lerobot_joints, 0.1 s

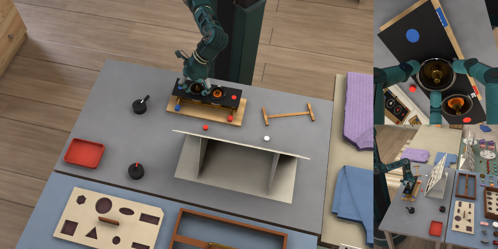R joints -66 -8 111 -40 -98 -101, 249 202 106, 0 0 -100, -93 36 0, 53, tips 0 -34 152, 31 18 152, -30 18 152. Torso joints 840. Base. Camera 807 928 1321, -30 -43 -85, -79 61 -3
{"j1.pos": -65.6, "j2.pos": -8.2, "j3.pos": 111.3, "j4.pos": -40.4, "j5.pos": -97.9, "j6.pos": -100.8, "grip.pos": 36, "thumb_x.pos": 0.0, "thumb_y.pos": -34.3, "thumb_z.pos": 152.2, "index_x.pos": 30.8, "index_y.pos": 17.8, "index_z.pos": 152.0, "middle_x.pos": -30.4, "middle_y.pos": 17.6, "middle_z.pos": 152.0, "t1.pos": 840.3, "forward.pos": 0.0, "left.pos": 0.0, "turn_left.pos": 0.0}

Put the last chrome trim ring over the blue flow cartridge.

{"j1.pos": -65.6, "j2.pos": -8.2, "j3.pos": 110.6, "j4.pos": -40.3, "j5.pos": -97.4, "j6.pos": -100.3, "grip.pos": 26, "thumb_x.pos": 0.0, "thumb_y.pos": -27.9, "thumb_z.pos": 150.6, "index_x.pos": 23.6, "index_y.pos": 13.2, "index_z.pos": 149.7, "middle_x.pos": -23.4, "middle_y.pos": 11.5, "middle_z.pos": 149.2, "t1.pos": 840.3, "forward.pos": 0.0, "left.pos": 0.0, "turn_left.pos": 0.0}
